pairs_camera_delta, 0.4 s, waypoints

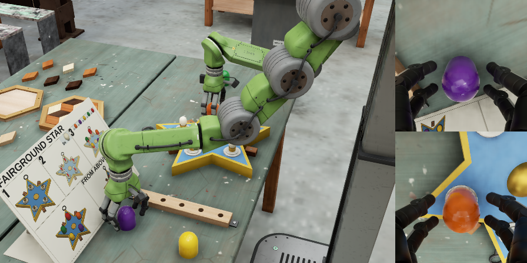R 59 -82 1630, 0 82 57, -34 53 -77, 69, tips 18 -43 146, 18 42 146, -18 42 146, -18 -42 146. L -202 237 1248, -1 82 58, -73 39 -56, 68, tips 19 42 147, 18 -42 147, -18 -42 147, -18 42 147. Base. Camera 941, 0 -82 -57

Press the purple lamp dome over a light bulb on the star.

R: position x=+0 y=-4 z=-3 rotation rx=+0.0 ry=+0.0 rz=+0.1 grip=-1 thumb thumb_x=+0 thumb_y=+0 thumb_z=+0 index index_x=+0 index_y=+0 index_z=+0 middle middle_x=+0 middle_y=+0 middle_z=+0 ring ring_x=+0 ring_y=-1 ring_z=+0 | L: position x=+0 y=+0 z=+0 grip=+1 thumb thumb_x=+0 thumb_y=+0 thumb_z=+0 index index_x=+0 index_y=+0 index_z=+0 middle middle_x=+0 middle_y=+0 middle_z=+0 ring ring_x=+0 ring_y=+0 ring_z=+0 | base forward=+0 left=+0 turn_left=+0.0
